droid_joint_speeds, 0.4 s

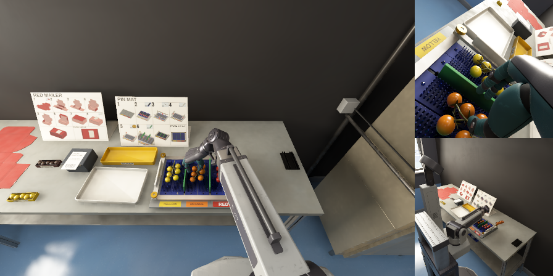R joints -16 85 35 37 -78 -81, 525 252 110, 0 0 -100, -2 100 0, 35, tips 15 22 122, 24 71 123, 7 72 123, -9 31 79, -18 32 70. Torso joints 701. Base. Head 1 46. Camera 34 174 832, 70 2 -72, 3 -100 0

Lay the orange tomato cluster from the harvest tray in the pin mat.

[-0.01, 0.10, -0.024, -0.01, -0.08, 0.07, 0.54, 0.000, -0.014, 0.000, 0.000, 0.017, 0.001, 0.000, 0.016, 0.000, 0.000, 0.000, 0.000, 0.000, 0.000, 0.000, 0.000, 0.000, 0.000, 0.000, 0.00, 0.00]
